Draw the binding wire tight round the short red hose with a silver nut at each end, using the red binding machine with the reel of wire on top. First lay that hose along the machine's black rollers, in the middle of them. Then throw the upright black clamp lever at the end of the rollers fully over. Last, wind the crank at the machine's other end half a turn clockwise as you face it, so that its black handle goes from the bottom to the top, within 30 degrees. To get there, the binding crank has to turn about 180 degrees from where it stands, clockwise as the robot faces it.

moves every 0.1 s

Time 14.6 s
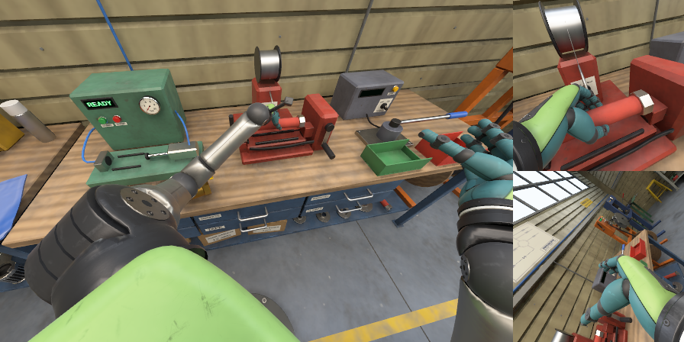C548 R584546314478486597597502522096t515488623i521606624m504606625r487607622l472604602e587623217 L523609417547584527515522404034t516479624i521429626m504430625r487432621l472432609e442612332

hold
Lt501460484r501505499
L500504500
L499514500e496503496
L499519500500500499500e495505494
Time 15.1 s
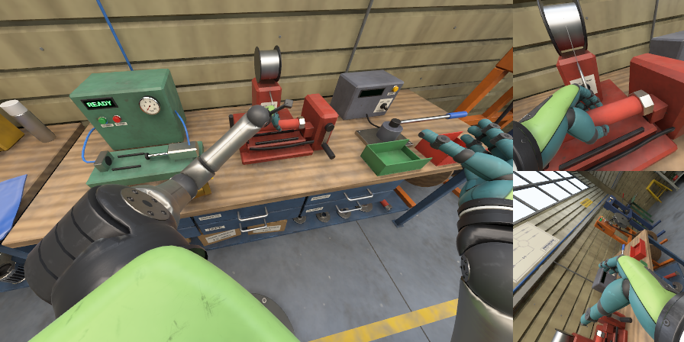C548 R584546314478486597597502522096t515488623i521606624m504606625r487607622l472604602e587623217 L523612417547584527515523404034t515479624i521429626m504430625r488432622l472432609e441613331

L499518500e497506493
L500516499e498505494
L500514500
L500509500
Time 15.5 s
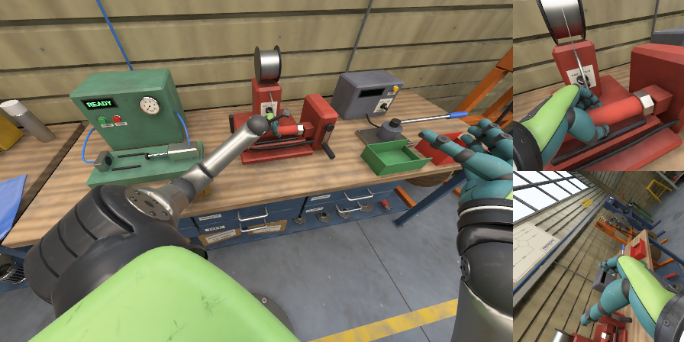C548 R584546314478486597597502522096t515488623i521606624m504606625r487607622l472604602e587623217 L522620417548583527515523404034t515479624i521429625m504430625r488432622l472432609e440615328

hold
hold
L500500499t500468490i499518495m501508498r500504499l500501500
L501499499t500489498i500506499m500503499r500501500
L501498498t500501500i500499500m500499500r500499500l500499500
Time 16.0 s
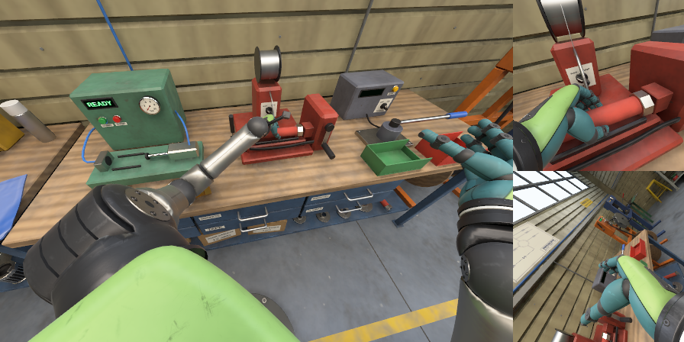C548 R584546314478486597597502522096t515488623i521606624m504606625r487607622l472604602e587623217 L523621417548583527515523404035t515480624i521429626m504430625r488432622l472431609e441615328

L500497498t500501500m500499500r500499500
L498490497t500502500i500498500m500498500r500498500l500498500
L496482498t500502500i500498500m500498500r500498500l500497500
L492476499t500505499i500495500m500495500r500493500l500492500
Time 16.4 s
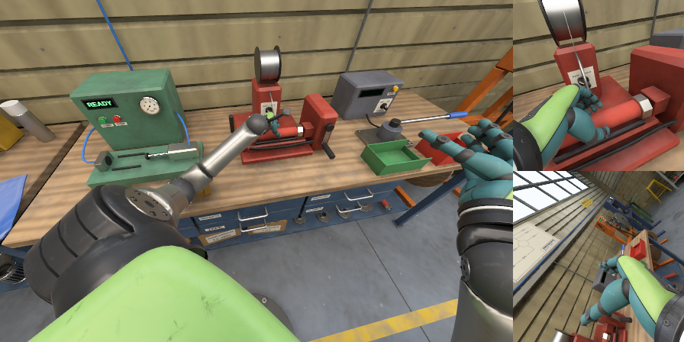C548 R584545314478486597597502522096t515488623i521606624m504606625r487607622l472604602e587623217 L522616416548583527515523404040t515482625i521427626m504427625r488430622l472429609e440614329

L488475499501499502500t500508500i500490500m500490500r500488500l500487500
L480475498503498505500i500492500l501489500
L472478499504496507500t500503500l501495500
L462484499506495510500l500497500e472487501
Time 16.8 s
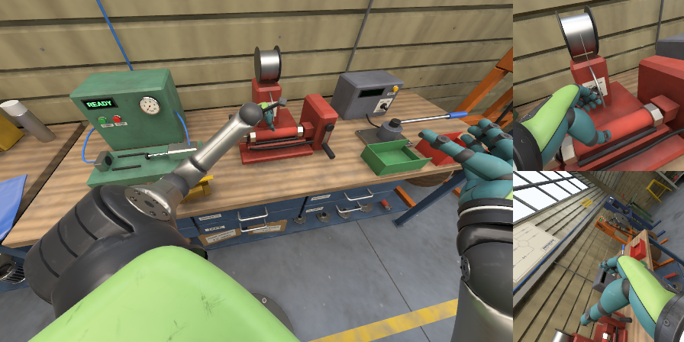C548 R584546314478486597597502522096t515488623i521606624m504606625r487607622l472604602e587623217 L513606416542585532517528405057t515490624i521418626m504418626r488418622l473417609e435611331

L455488499508494512500r500499500
L451490499508494513500
L452491500508494514500
L453496501508494513500
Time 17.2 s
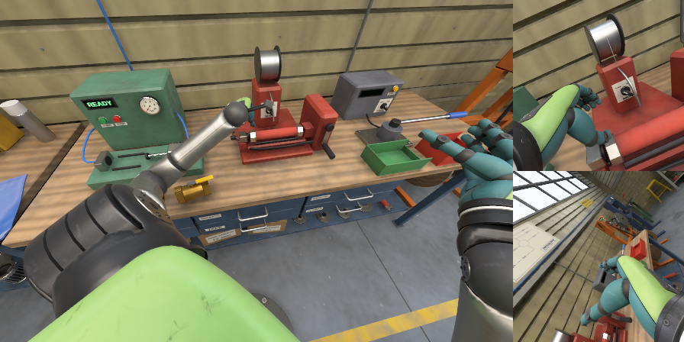C548 R584546314478486597597502523096t515488623i521606624m504606625r487607622l472604602e587623217 L492601416521586546518542411056t515489624i521418626m504418626r488417622l472415609e420605328

L454502502508494512500
L463511504506495510500
L474519505504496508500e484498487
L485522505503498504500
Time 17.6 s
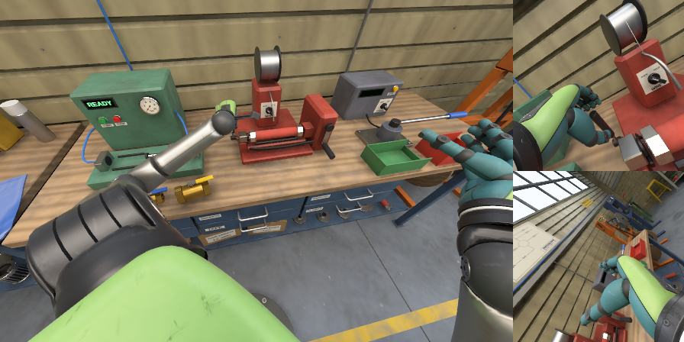C548 R584546314478486597597502522096t515488623i521606624m504606625r487607622l472604602e587623217 L475605417504584555517553417056t515489624i521418626m504417626r488417622l472415609e409602322

L493519504501499502500
L498511503
L500504501500500500500
hold
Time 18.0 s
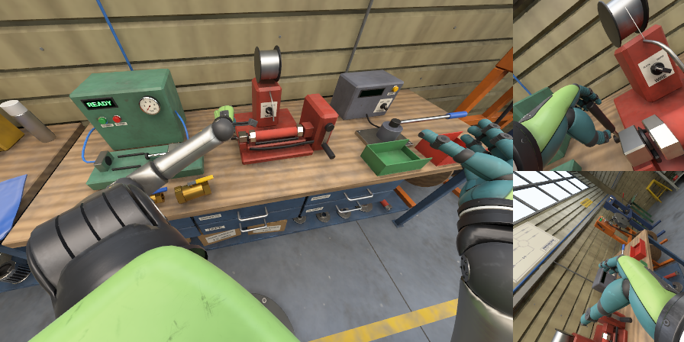C548 R584546314478486597597502522096t515488623i521606624m504606625r487607622l472604602e587623217 L473610419503583556517554418056t515489624i521418626m504417626r488417622l472415609e409604320

hold
L502502489501500500500
L504504478502500500500
L505507471504500501500
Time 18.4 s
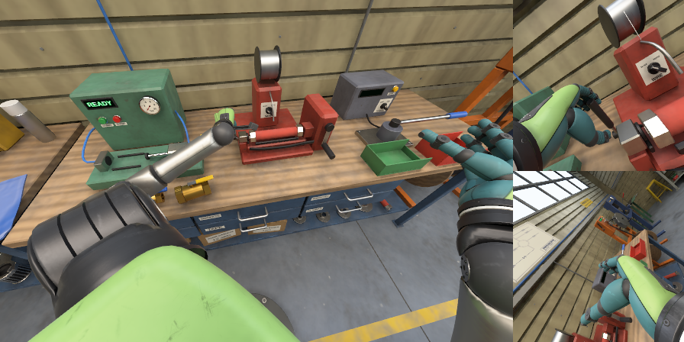C548 R584546314478486597597502522096t515488623i521606624m504606625r487607622l472604602e587623217 L474611414503582557517556419057t515489624i521416626m504417626r488417622l472415609e408606317

L506512467506500501500i500502500e495513479
L507517467507500501500e496514476
L507520469507500501500m501503499e498516474
L506522474506500501500i499503499e500515475
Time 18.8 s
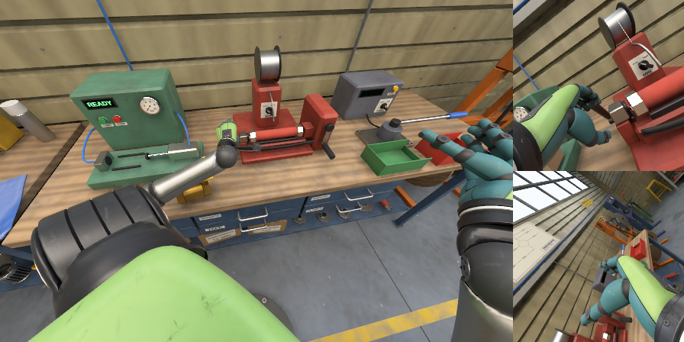C548 R584546314478486597597502522096t515488623i521606624m504606625r487607622l472604602e587623217 L476617401501576565516564425058t515489624i521416626m504415626r488417622l472415609e406612307

L505524478506500501500m501504499e501514477
L504522484505500501500
L503519488503500501500i500502500m500504499
L502517491502500501500
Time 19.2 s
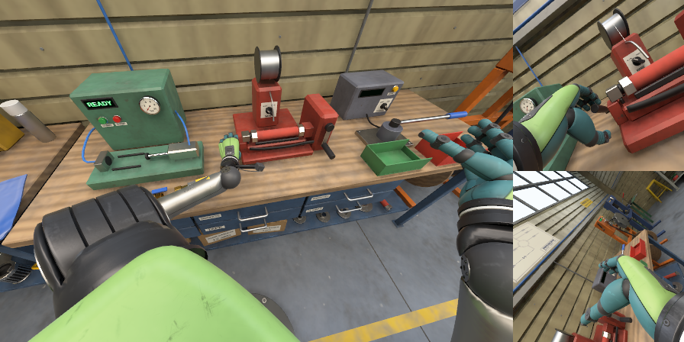C548 R584546314478486597597502522096t515488623i521606624m504606625r487607622l472604602e587623217 L478626394499571570515569430057t515489624i521418625m504416625r488417622l472415609e407617298

L502515493502500500500m500505499
L501510496m501505500
hold
hold
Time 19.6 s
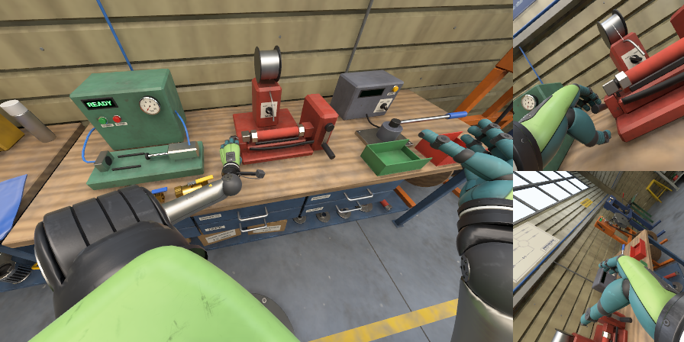C548 R584546314478486597597502522096t515488623i521606624m504606625r487607622l472604602e587623217 L478630392499569572515571431058t515489624i521418625m504415625r488417622l472415609e408619296

L502491495499502501500t501496500m500502500r500504500l500505500
L506478490499504501500t501488499i500506500m500503500e492491506
L514467487500507502500t501484499i500507500m500503500e491487513
L522466486500511504500t500501500i500500501r500499500l500498500
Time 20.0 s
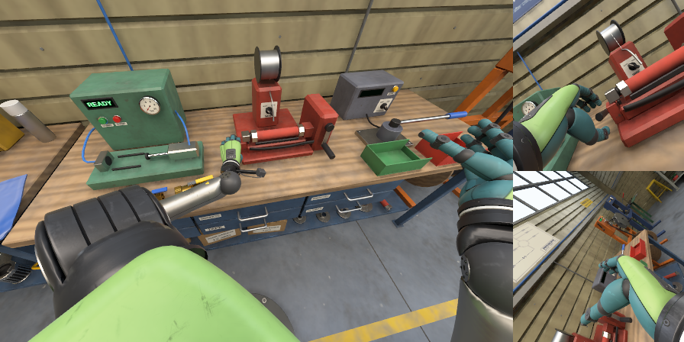C548 R584545314478486597597502522096t515488623i521606624m504606625r487607622l472604602e587623217 L481622388502570571509571430044t515480624i521423625m504418625r488421622l472420609e405615298

L531474488500515505500i500497500
L537487492499517505500
L538495495499518506500e502488524
L539498496500519506500e503487525
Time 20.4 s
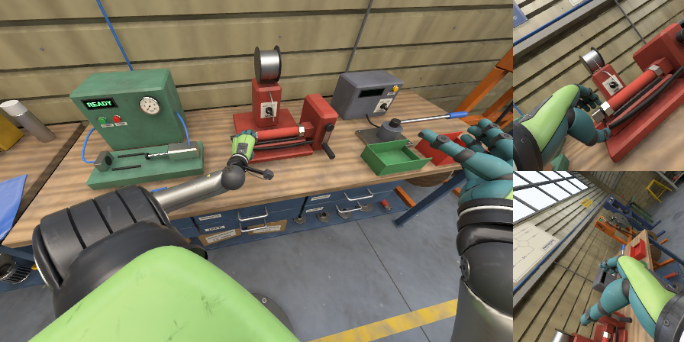C548 R584546314478486597597502522096t515488623i521606624m504606625r487607622l472604602e587623217 L497615384514571569486570430051t515486624i521420625m504419625r488419622l472417609e405611307

L539499496500518506500e506489524
L539499497500518505500e509491523
L540500498500518505500e511490524
L541501499500519505500e513490525
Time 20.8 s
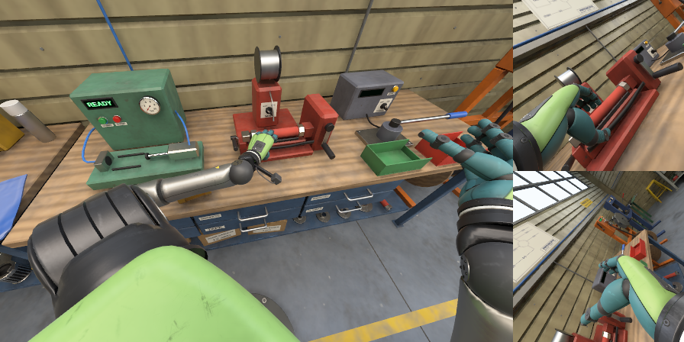C548 R584545314478486597597502522096t515488623i521606624m504606625r487607622l472604602e587623217 L515614382525573564462568437051t515486624i521420625m504419625r488419622l472417609e410607318

L541502500500519506500
L541503501499518506500
L541504502499518505500
L542505503500519505500
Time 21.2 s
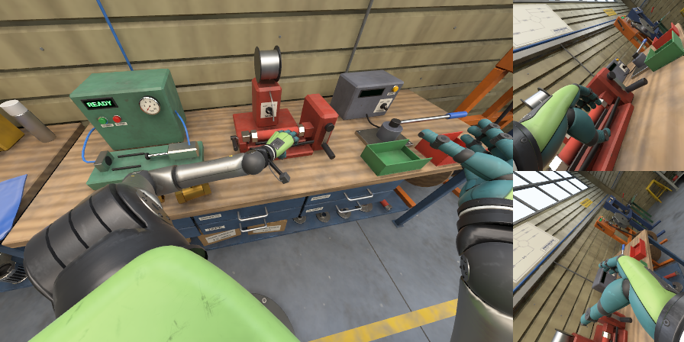C548 R584546314478486597597502522096t515488623i521606624m504606625r487607622l472604602e587623217 L534615382535576555440563450051t515486624i521420625m504419625r488419622l472417609e418603328

L543506504500519505500
L544507504499518505500
L545508505499518506500
L544508506500518506500
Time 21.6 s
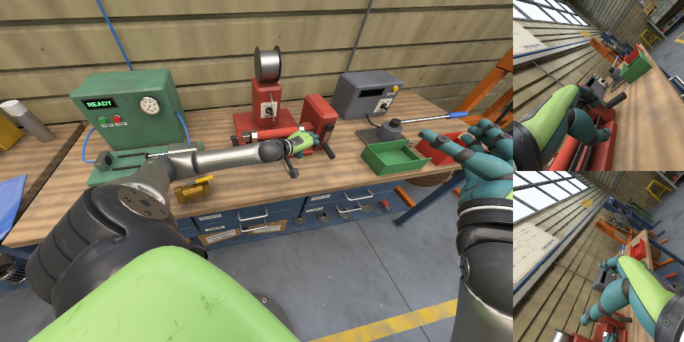C548 R584546314478486597597502522096t515488623i521606624m504606625r487607622l472604602e587623217 L553619384542580544424557469051t515486624i521420625m504419625r488419622l472417609e430598339

L544509507500518505500
L542510507499517505500
L534507507499514504500
L524504506500510503500
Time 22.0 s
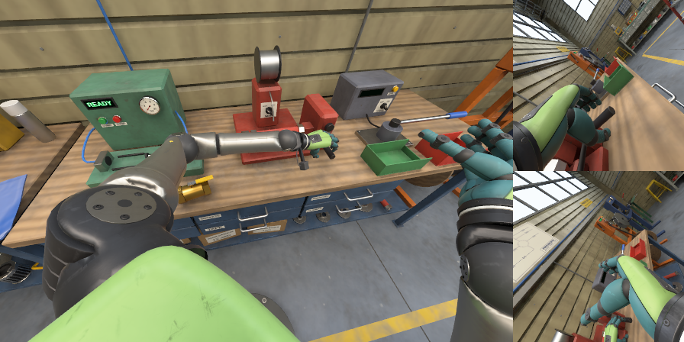C548 R584546314478486597597502522096t515488623i521606624m504606625r487607622l472604602e587623217 L571622386545583532415551489051t515486624i521420625m504419625r488419622l472417609e446585350

L512502504
hold
L500501500500501500500
hold
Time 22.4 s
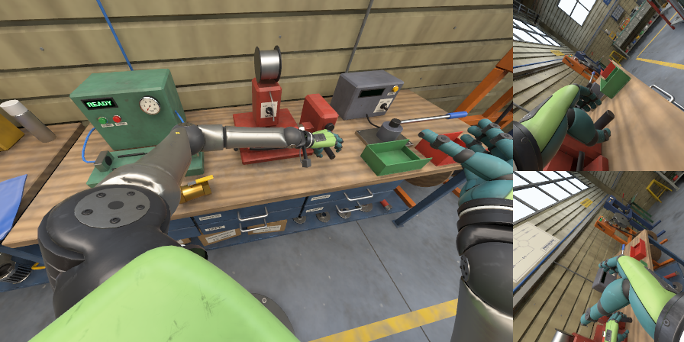C548 R584545314478486597597502522096t515488623i521606624m504606625r487607622l472604602e587623217 L574623387545584531413550493051t515486624i521420625m504419625r488419622l472417609e450581353

hold
L504507504
L509514509
L512519511
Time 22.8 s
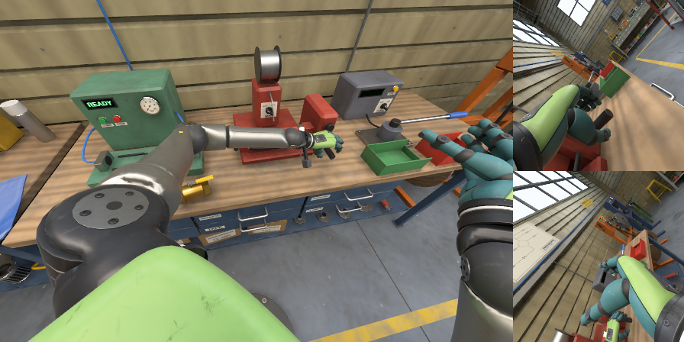C548 R584546314478486597597502522096t515488623i521606624m504606625r487607622l472604602e587623217 L576626389546584530414550493051t515486624i521420625m504419625r488419622l472417609e453580353

L511520511
L510518511
L509516509
L508514507
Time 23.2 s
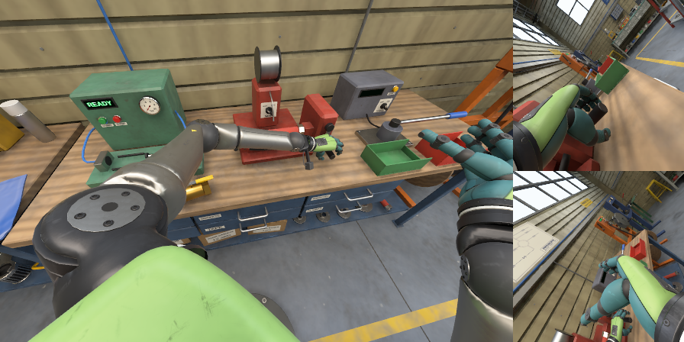C548 R584546314478486597597502522096t515488623i521606624m504606625r487607622l472604602e587623217 L580634394546584530414550493051t515486624i521420625m504419625r488419622l472417609e461579354

L506512506
L504507504
hold
hold
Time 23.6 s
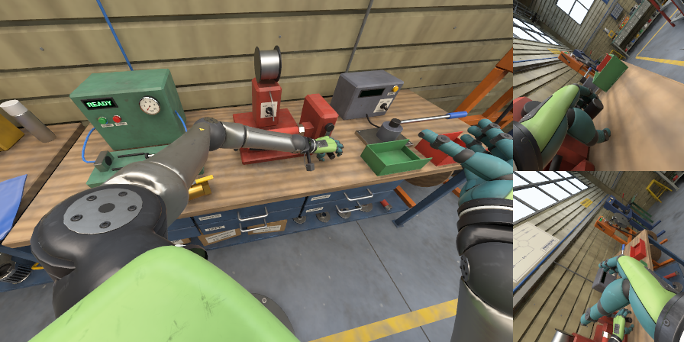C548 R584546314478486597597502522096t515488623i521606624m504606625r487607622l472604602e587623217 L582637396546583531414550493051t515486624i521420625m504419625r488419622l472417609e466578354

hold
Lt500495500i500505500m500505500r500505500l500505500
hold
Lt500495500m500505500r500505500l500505500
Lt500496500i500504500m500505500r500506500l500505500
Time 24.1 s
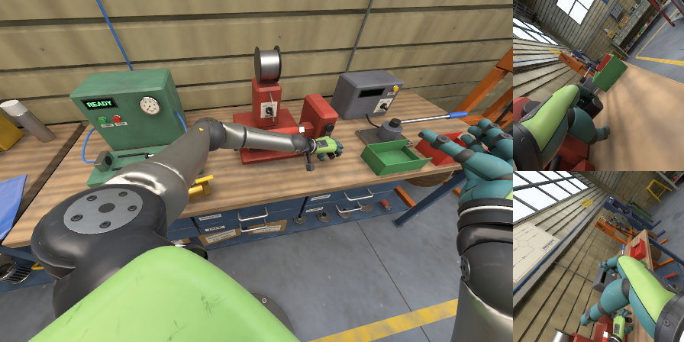C548 R584546314478486597597502522096t515488623i521606624m504606625r487607622l472604602e587623217 L582637395546583531414550493043t515482624i521424625m504424625r488424622l472422609e466578354

Lt500497500i500504500m500505500r500506500l500505500
Lt500497500i500504500m500505500r500506500l500505500
Lt500497500i500504500m500505500r500506500l500505500
Lt500497500i500504500m500505500r500506500l500505500
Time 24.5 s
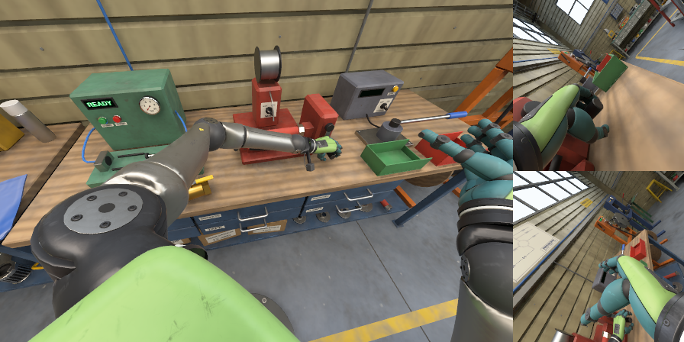C548 R584546314478486597597502522096t515488623i521606624m504606625r487607622l472604602e587623217 L582637395546583531414550493034t515478624i521429625m504430625r488431622l472428609e466578354

Lt500497500i500504500m500505500r500506500l500505500
Lt500496500i500504500m500505500r500506500l500505500
Li500504500m500505500r500506500l500505500
Lt500496500i500504500m500505500r500506500l500505500
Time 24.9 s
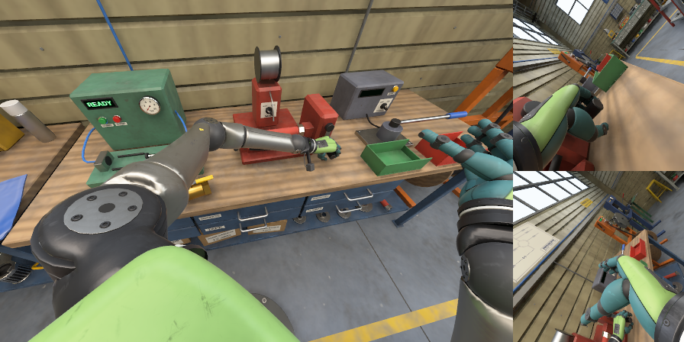C548 R584546314478486597597502522096t515488623i521606624m504606625r487607622l472604602e587623217 L582637395546583531414550493024t515475624i521434625m504436625r488439622l472434609e466578354

Lt500496500i500504500m500505500r500506500l500505500
Lt500496500i500504500m500505500r500506500l500505500
Lt499496500i500504500m500505500r500506499l500505500
Lt499496500i500504500m500505500r500505499l500505500
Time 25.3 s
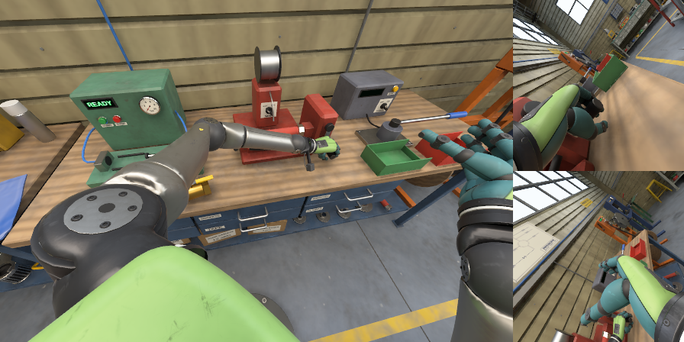C548 R584546314478486597597502522096t515488623i521606624m504606625r487607622l472604602e587623217 L582637395546583531414550493015t515470624i521439625m504442625r488446622l472440609e466578354

Lt500496500i500504500m500505500l501500500
L499501500t500495500i500504500m500505500
Lt500495500i500505500m500504500
Lt500495500i500505500
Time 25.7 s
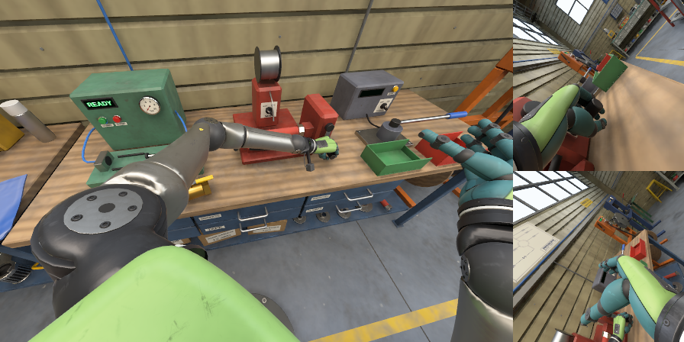C548 R584546314478486597597502522096t515488623i521606624m504606625r487607622l472604602e587623217 L582637395546584531414550493004t515465624i521443625m504448626r488449621l473439610e466578354

Lt500495500i500499500
Lt500495500i500499500
L494500499500500501500t500495500
L486500498499500502500t500498499i500503499m500501499r500502500
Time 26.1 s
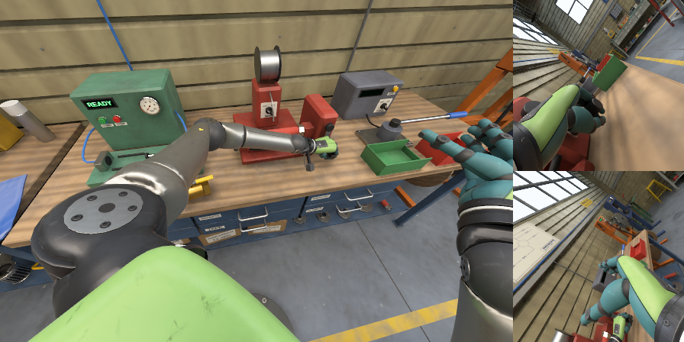C548 R584546314478486597597502522096t515488623i521606624m504606625r487607622l472604602e587623217 L581637395545584531413549493000t515459624i521442626m504449626r488449621l472438610e465578354

L478498497499500504500t501487494i499511496m500504497r500501500l500502499
L471494496499500505500t503474487i499518493m500508496r501503499l500503499
L470489496499499505500t505467480i499522490m501510494r501505498l500503499
L471483496499499504500t504471482m501509495
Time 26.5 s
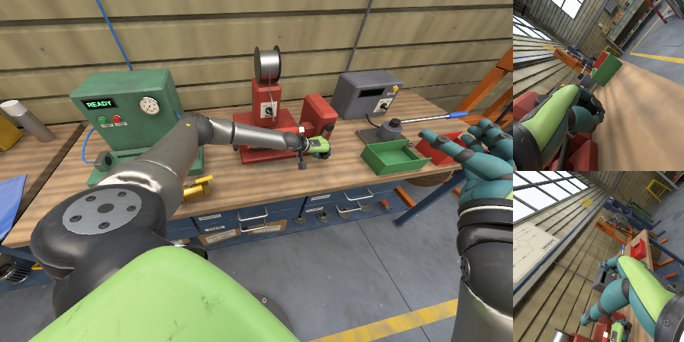C548 R584546314478486597597502523096t515488623i521606624m504606625r487607622l472604602e587623217 L571635393539588529410543492000t516451621i521444625m504453624r488451621l472439609e455574355

L474477497500500503500t504474484i499522489l501503499
L478472498i500524489
L483468499
L488465499l500503500
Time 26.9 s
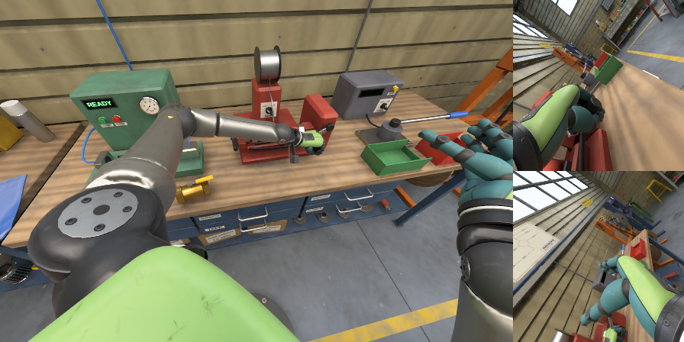C548 R584546314478486597597502523096t515488623i521606624m504606625r487607622l472604602e587623217 L562626391536589528408539492000t516451621i521444625m505453623r488452621l473439609e445567355

L493462500l500502500
L498458501i498522489l500502500
L504457502m500506497l500503499
L510461503
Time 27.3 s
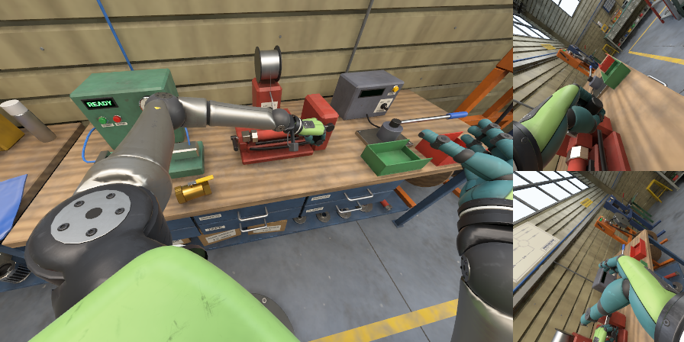C548 R584545314478486597597502522096t515488623i521606624m504606625r487607622l472604602e587623217 L560612391536589529409540492000t516452621i521446625m505455622r488453620l473440609e441560356

L516464503r500501500
L521466504
L525471505r500501499e522488504
L528475505t504472483i498520490r500502499e526489504
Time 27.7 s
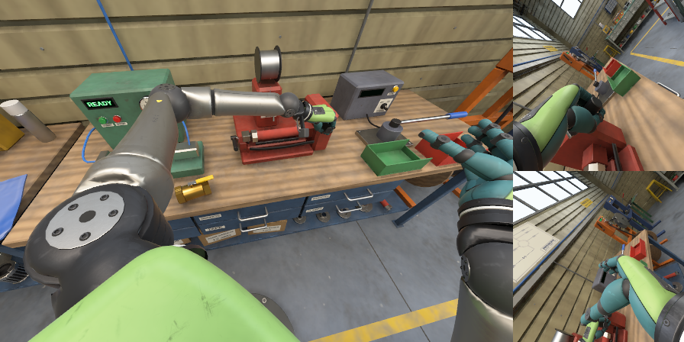C548 R584545314478486597597502522096t515488623i521606624m504606625r487607622l472604602e587623217 L567600393537588528409540492000t516452621i521446625m505455623r488454620l473442608e447556357

L531482506e530491503
L533487506500499500500
L531490505
L527493504
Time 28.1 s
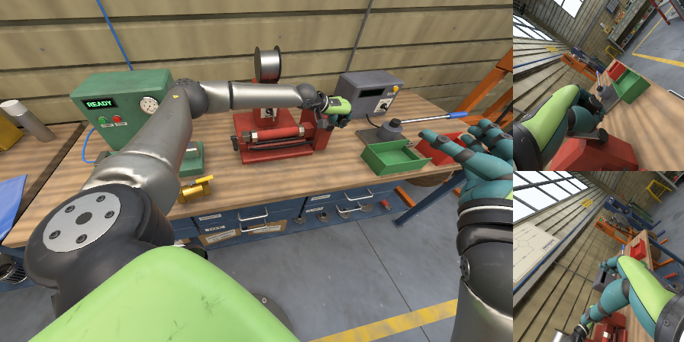C548 R584546314478486597597502522096t515488623i521606624m504606625r487607622l472604602e587623217 L579595395537588529409541492000t516451621i522446625m505455623r488456619l473443608e459554358

L519496503
L510497501
hold
hold
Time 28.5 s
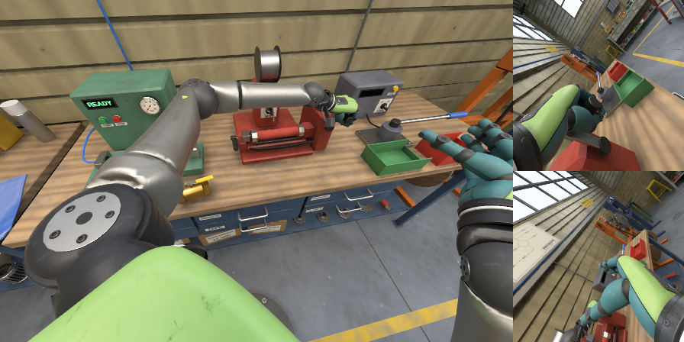C548 R584545314478486597597502522096t515488623i521606624m504606625r487607622l472604602e587623217 L584595396537588529409541492000t516451620i522446625m505455623r488456619l473443608e463554358

L502497499t504474484i497519491
Lt502488493i498509495m500495500r499491503l499493502
L501497498t500516503i499489501m499476504r499479504l499482502
L500495497t499535505i500475501m499464503r498468503l500476501
L498490494t499539505i499475501m500469503r500470500
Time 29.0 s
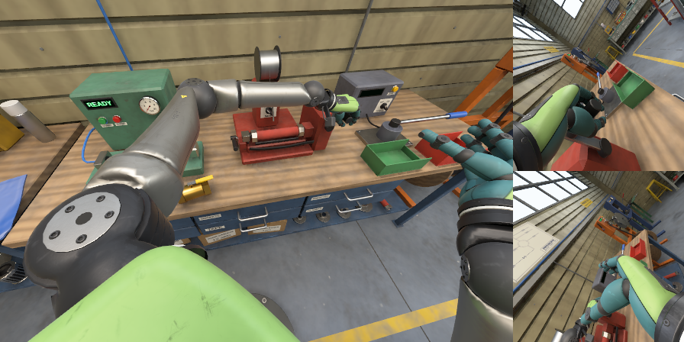C548 R584546314478486597597502522096t515488623i521606624m504606625r487607622l472604602e587623217 L583593395537588529409541492026t516471624i522430626m504428626r487431623l472423610e463554358

L494486491500500501500t499530502i499480500m500483500l501488499
L491479486t500513499m500493499r501490499
L489475481t500504499
L486474475e480486499
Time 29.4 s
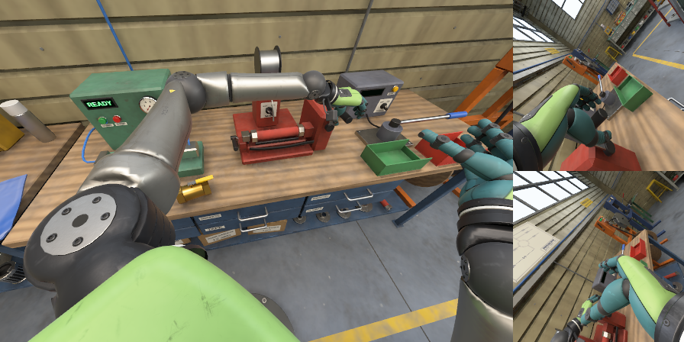C548 R584546314478486597597502523096t515488623i521606624m504606625r487607622l472604602e587623217 L579583388537588529409541492058t515490624i521416626m504417625r487416622l472415610e457550358

L483476471t500499500e478487498
L480479466e476491498
L479481463e476494497
L482486468e481496497
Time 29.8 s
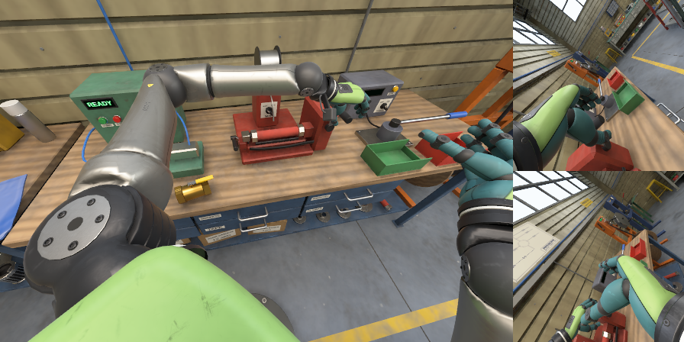C548 R584545314478486597597502523096t515488623i521606624m504606625r487607622l472604602e587623217 L571574373537588529409541492058t515489624i521416626m504417625r487416622l472415610e447546357

L487490477e487497498
L494495488e493498499
L498499496
hold
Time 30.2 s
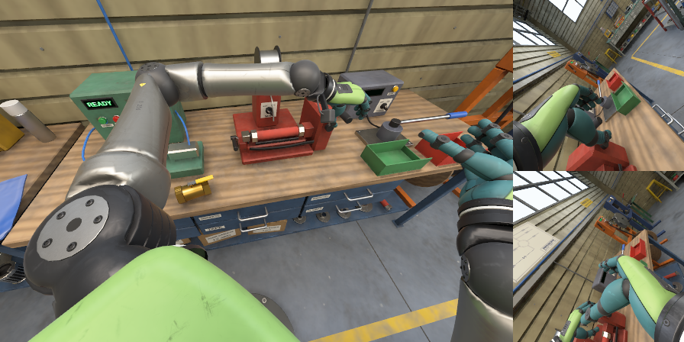C548 R584546314478486597597502522096t515488623i521606624m504606625r487607622l472604602e587623217 L568573368537588529409540492058t515489624i521416626m504417625r487416622l472415610e444545356

hold
hold
hold
hold
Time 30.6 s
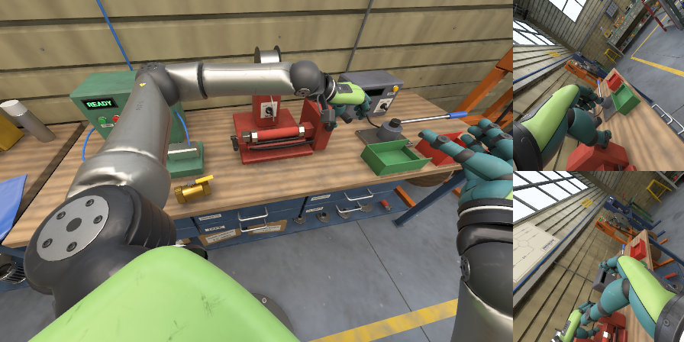C548 R584546314478486597597502522096t515488623i521606624m504606625r487607622l472604602e587623217 L568573369536589529409540492058t515489624i521416626m504417625r487416622l472415610e444545356

hold
hold
hold
hold
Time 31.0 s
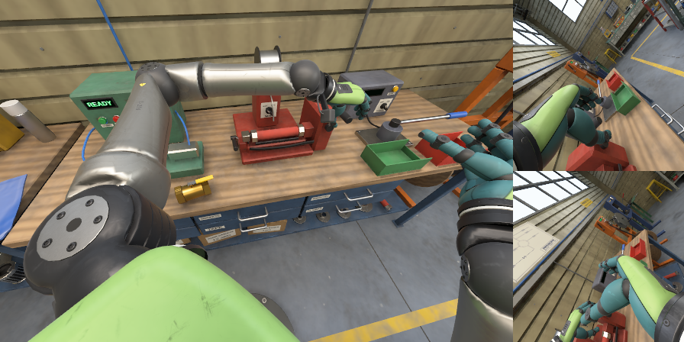C548 R584546314478486597597502522096t515488623i521606624m504606625r487607622l472604602e587623217 L568573369536589529409540492058t515489624i521416626m504417625r487416622l472415610e444545356

done
